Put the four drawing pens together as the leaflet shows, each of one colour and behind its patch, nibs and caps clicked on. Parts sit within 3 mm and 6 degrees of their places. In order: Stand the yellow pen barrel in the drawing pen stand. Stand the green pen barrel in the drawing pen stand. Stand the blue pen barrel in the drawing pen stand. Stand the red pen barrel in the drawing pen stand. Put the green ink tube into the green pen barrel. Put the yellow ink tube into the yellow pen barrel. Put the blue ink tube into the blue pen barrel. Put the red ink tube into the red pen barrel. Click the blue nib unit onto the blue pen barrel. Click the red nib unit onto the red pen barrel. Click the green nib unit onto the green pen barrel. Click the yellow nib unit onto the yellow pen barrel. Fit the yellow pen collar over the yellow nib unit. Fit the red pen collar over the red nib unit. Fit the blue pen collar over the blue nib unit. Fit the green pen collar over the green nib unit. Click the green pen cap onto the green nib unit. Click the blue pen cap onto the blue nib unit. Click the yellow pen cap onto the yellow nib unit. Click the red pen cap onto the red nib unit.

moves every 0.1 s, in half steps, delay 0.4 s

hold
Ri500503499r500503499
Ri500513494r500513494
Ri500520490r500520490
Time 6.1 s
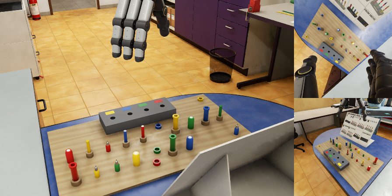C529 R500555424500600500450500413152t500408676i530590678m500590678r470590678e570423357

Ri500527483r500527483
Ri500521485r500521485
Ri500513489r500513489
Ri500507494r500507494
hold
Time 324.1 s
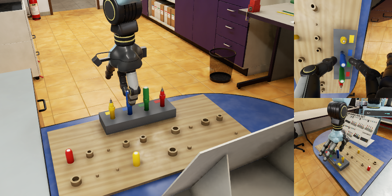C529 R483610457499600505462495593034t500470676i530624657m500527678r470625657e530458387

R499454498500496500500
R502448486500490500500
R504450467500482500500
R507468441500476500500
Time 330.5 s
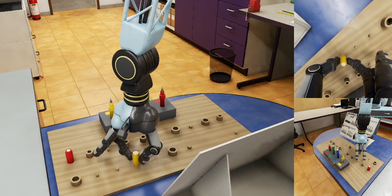C529 R490630405495600502407495537013t500481675i530605672m500518677r470602673e528453379

R500458500
R500450500
R500436500500504500500
R501424497500508500500
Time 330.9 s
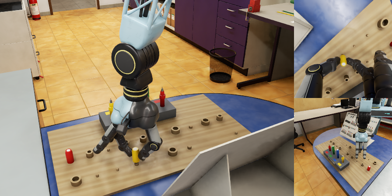C529 R490626405495600502407495537013t500481675i530603673m500518677r470595676e530450378

R501412497500516500500
R498408501497524499500
R493416517497530499500
R486432536499532498500
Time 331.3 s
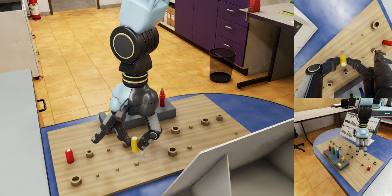C529 R490618405495600502407495537013t500481675i530603673m500518677r470595677e536443373

R476462560500532500500
R466486578500530500500
R465500585500530500500e474532539
R465502585500530500500
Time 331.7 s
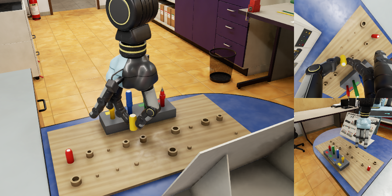C529 R489598405495600503415495552013t500482675i530603673m500518677r470595677e544433363

R465500583500532500500
R464502586500532500500
R464502582502530499500
R467502580503528501500
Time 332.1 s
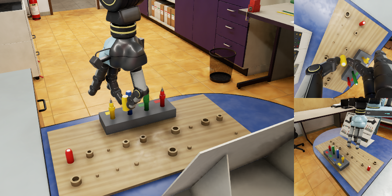C529 R483593420496600503428495569013t500482675i530603673m500518677r470595677e541436366

R467500571503524501500
R470502563501522502500
R478512542501518502500
R488524526503514501500
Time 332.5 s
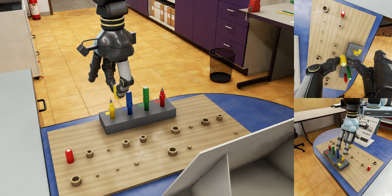C529 R477593435498600503443496582013t500482675i530603673m500518677r470595677e535444373

R494524510503508501500
R496518502
R499508498500500500500
hold
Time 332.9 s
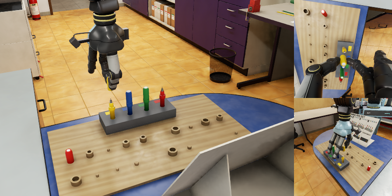C529 R471594449498600504458496591013t500482675i530603673m500518677r470595677e529451379

hold
hold
R502500499
hold
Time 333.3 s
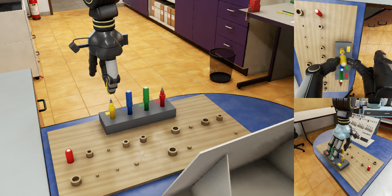C529 R470598451498600505463495593013t500482675i530603673m500518677r470595677e527454380

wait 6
R497504499502500499500
R497508499504500500500
R496512497
R497512499502500499500
R498512501
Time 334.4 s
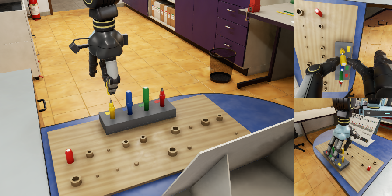C529 R470598451498600505462495593013t500482675i530603673m500518677r470595677e527454380

R498512501
R500512500
R500512500
R500512500
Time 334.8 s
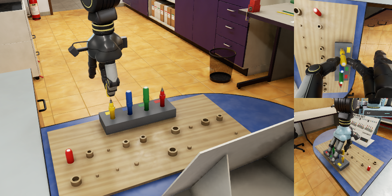C529 R469600450499600506462493592013t500482675i530603673m500518677r470595677e525455379

R500510500
R502508499
R502508499
R500508500
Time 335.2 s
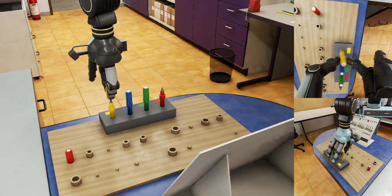C529 R469603451499600506462494592013t500482675i530603673m500518677r470595677e524456380

R500506500
R500506500
R500506500
R500506500
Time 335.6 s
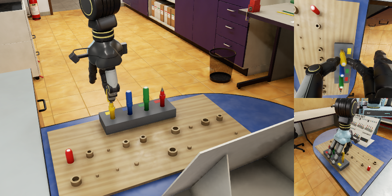C529 R469605450499600506462494592013t500482675i530603673m500518677r470595677e524457381

R500506500
R500506500
R500508500
R500508500
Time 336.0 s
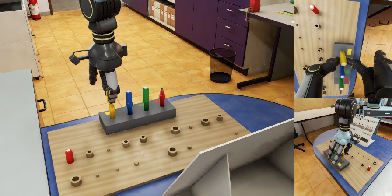C529 R469606451499600506462494592013t500482675i530603673m500518677r470595677e523458381

R501506502
R500504500
R500506500
hold
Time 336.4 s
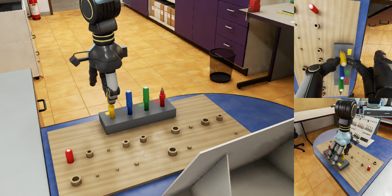C529 R469608451499600506462494592013t500482675i530603673m500518677r470595677e523459382

R502504499
hold
R500504500
R500504500
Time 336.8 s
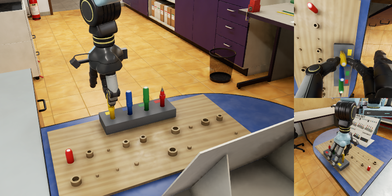C529 R469609451499600506462494592013t500482675i530603673m500518677r470595677e523459382

R499504498
R499504498
R500506500
hold
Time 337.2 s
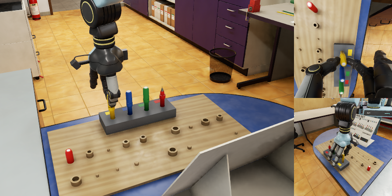C529 R469610451499600506462494592013t500482675i530603673m500518677r470595677e523460382

Rt500515494m500474488
R500500500
hold
hold
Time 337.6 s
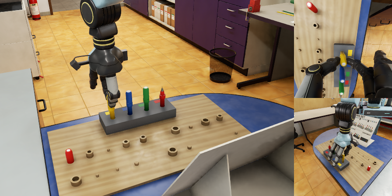C529 R469610450499600507462493592013t500482675i530603673m500518677r470595677e522460382

hold
hold
hold
hold
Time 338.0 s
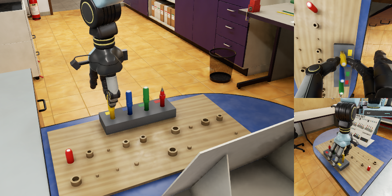C529 R469610451499600507462494592013t500482675i530603673m500518677r470595677e522460382

R500502500
R500504500
hold
R500506500
hold
R500508500
hold
R500510500
hold
R502512499
hold
R502512499
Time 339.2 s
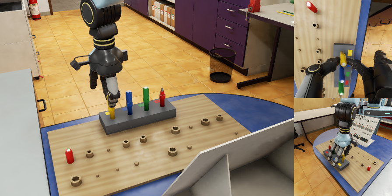C529 R469610451499600507462493592013t500482675i530603673m500518677r470595677e522460382

R500512500
hold
hold
hold
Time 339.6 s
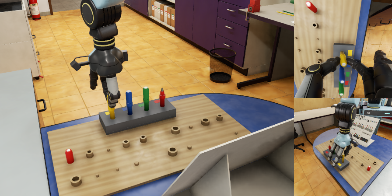C529 R469611451499600507462493592013t500482675i530603673m500518677r470595677e522460383

R502508499
R502502499
R500500500
R500498500
R500496500
R502494499
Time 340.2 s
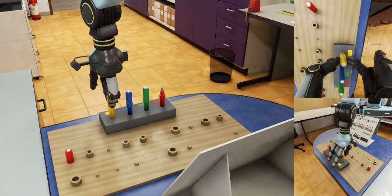C529 R469610451499600507462493592013t500482675i530603673m500518677r470595677e522460383

R500494500
R500496500
hold
hold
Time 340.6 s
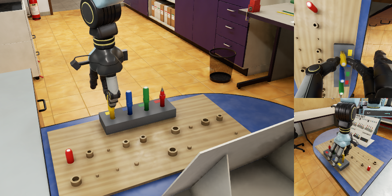C529 R469610451499600506462494592013t500481675i530603673m500518677r470595677e522460382

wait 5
R500502500
R500506500
R499508498
hold
hold
